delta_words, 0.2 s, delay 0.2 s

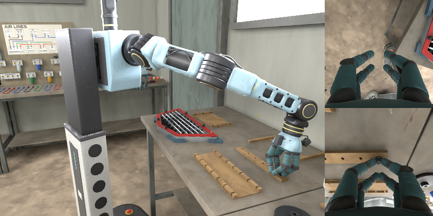R 378 432 675, -25 97 -8, 31 0 -95, 7, tips 18 -12 131, 19 12 132, -19 6 131, -19 -6 131. L -143 304 1485, 0 100 0, 62 0 -79, 20, tips 19 18 131, 19 -18 131, -19 -18 131, -19 18 131. Base. Camera 467, -1 29 96, 100 2 0

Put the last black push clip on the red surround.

R up 15 away 1 close 7t500513494i500478489m500484491r500515491 L open 1t500500500i500499500m500500500r500500500
